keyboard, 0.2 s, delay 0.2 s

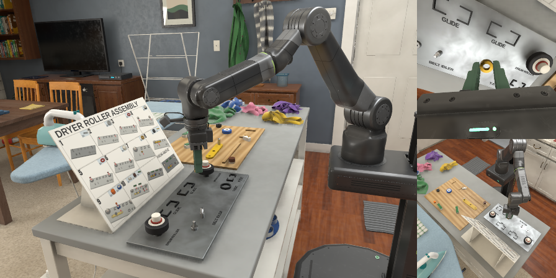R -45 377 844, 0 100 1, -14 -1 99, 23. Base. Camera 484, -1 33 94, 100 4 0

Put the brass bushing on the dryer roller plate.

> d4 f14 s43 x23
